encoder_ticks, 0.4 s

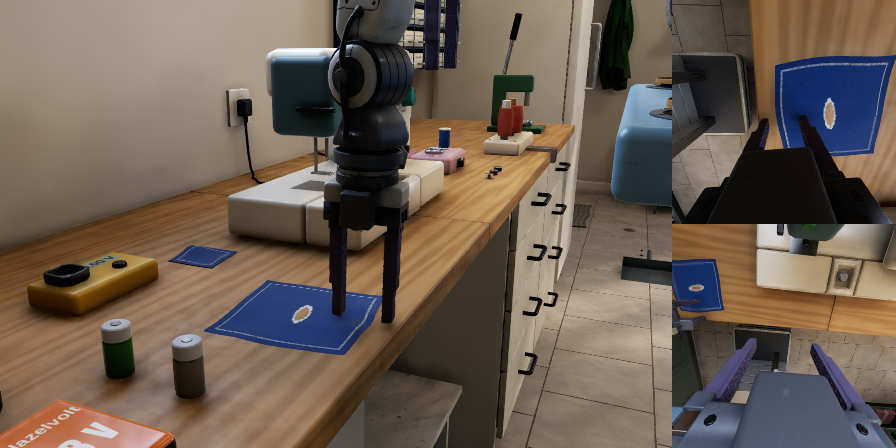R joints -1 6 121 0 53 1, 605 -177 272, 0 0 -100, 0 -100 0, 80. L joints -12 45 130 -3 4 111, 599 116 19, 3 0 -100, 99 10 3, 44. Torso joints 740. Camera 357 694 285, 41 -87 -27, -90 -43 -1
2032,2120,3422,2048,2650,2063,80,1908,2556,3525,2019,2094,3309,44,740

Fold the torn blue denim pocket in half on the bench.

2032,2121,3421,2048,2650,2063,80,1908,2583,3517,2004,2076,3324,44,740
